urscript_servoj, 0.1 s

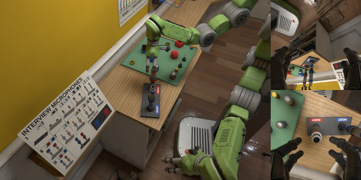R joints -27 15 28 73 110 160 41, 505 20 216, 0 0 -100, -10 100 0, 65, tips 19 -41 147, 18 40 147, -18 40 147, -18 -40 147. L joints 69 -7 58 50 134 162 -101, 304 503 181, 26 -43 -87, 85 52 0, 126, tips 18 74 147, 18 -74 147, -18 -74 147, -18 74 147. Torso joints 835. Base. Camera 435 830 946, 12 -64 -76, -98 -20 0
servoj([-0.4723, 0.2656, 0.4964, 1.2806, 1.9159, 2.7860, 0.7184]) # right
rq_move(124) # right
set_thumb([0.019, -0.041, 0.147]) # right
set_index([0.018, 0.040, 0.147]) # right
set_middle([-0.018, 0.040, 0.147]) # right
set_ring([-0.018, -0.040, 0.147]) # right
servoj([1.2086, -0.1243, 1.0160, 0.8723, 2.3417, 2.8302, -1.7656]) # left
rq_move(0) # left
set_thumb([0.018, 0.074, 0.147]) # left
set_index([0.018, -0.074, 0.147]) # left
set_middle([-0.018, -0.074, 0.147]) # left
set_ring([-0.018, 0.074, 0.147]) # left
set_torso([0.835])
set_base([0.000, 0.000, 0.0000])

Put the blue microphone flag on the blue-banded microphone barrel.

servoj([-0.4338, 0.2073, 0.6557, 1.2026, 1.8280, 2.8802, 0.5746]) # right
rq_move(121) # right
set_index([0.018, 0.041, 0.147]) # right
set_middle([-0.018, 0.041, 0.147]) # right
set_ring([-0.018, -0.041, 0.147]) # right
servoj([1.2079, -0.1266, 1.0180, 0.8738, 2.3411, 2.8309, -1.7653]) # left
set_base([0.000, 0.000, 0.0001])
